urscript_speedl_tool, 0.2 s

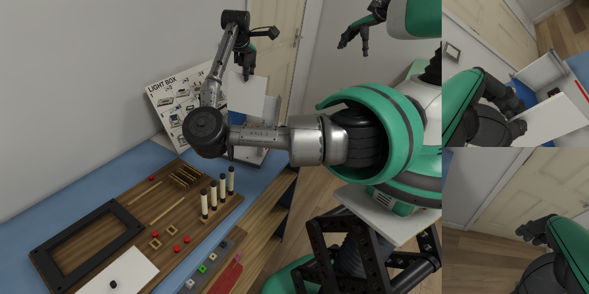R 516 302 1028, 0 100 0, -48 0 88, 96, tips 15 -12 123, 21 106 124, 4 106 125, -13 107 122, -28 104 102. L 87 332 834, -1 100 3, -35 2 -94, 0, tips 15 -39 124, 25 -52 126, 5 -54 124, -10 -43 56, -22 -41 51. Base. Camera 1554, 0 60 80, 100 1 0

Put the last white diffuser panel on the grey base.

speedl(in_tool([0.000, 0.000, 0.000, 0.00, 0.00, 0.00]), a=5) # right
rq_move(0) # right
set_thumb([0.000, 0.000, 0.000]) # right
set_index([0.000, 0.000, 0.000]) # right
set_middle([0.000, 0.000, 0.000]) # right
set_ring([0.000, 0.000, 0.000]) # right
set_little([0.000, 0.000, 0.000]) # right
speedl(in_tool([0.000, 0.001, 0.019, -0.02, 0.00, -0.03]), a=5) # left
rq_move(255) # left
set_thumb([0.000, 0.000, 0.000]) # left
set_index([0.000, 0.000, 0.000]) # left
set_middle([0.000, 0.000, 0.000]) # left
set_ring([0.000, 0.000, 0.000]) # left
set_little([0.000, 0.000, 0.000]) # left
set_base([0.000, 0.000, 0.00])
